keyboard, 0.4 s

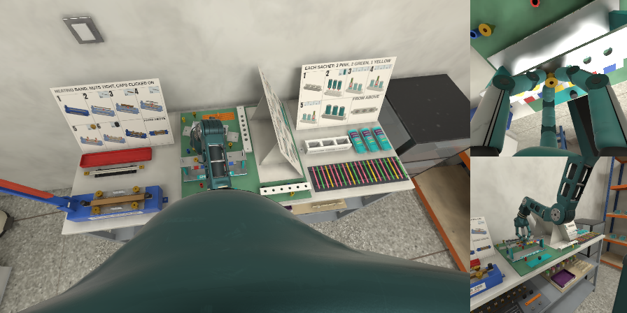R -108 753 400, 5 100 -6, 67 -8 -74, 15, tips 0 -13 152, 17 10 152, -14 8 153. Base. Head -7 62. Camera 874, 0 88 47, 100 0 0

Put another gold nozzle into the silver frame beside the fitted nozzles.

> r10 w1 z13 thumb 0 -8 0 index 6 3 0 middle -6 4 0
